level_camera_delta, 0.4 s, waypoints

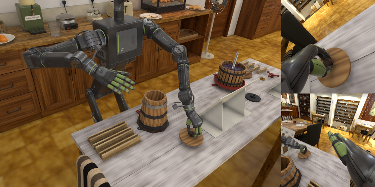R -73 548 884, 54 81 22, 70 -29 -65, 30, tips 56 104 74, 27 143 96, 4 154 102, -18 145 97, -40 123 85. L 325 883 934, -5 100 -5, -65 0 76, 14, tips 16 -38 124, 23 -68 124, 4 -66 122, -10 -40 66, -21 -39 60. Base. Camera 1679, 2 55 83, 100 -4 0

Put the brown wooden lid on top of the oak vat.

R500500500500500500500t500500500i500500501r500500500l500500500 L477342518500502500486t500485494i499508498m500507497l500500500 B500500500
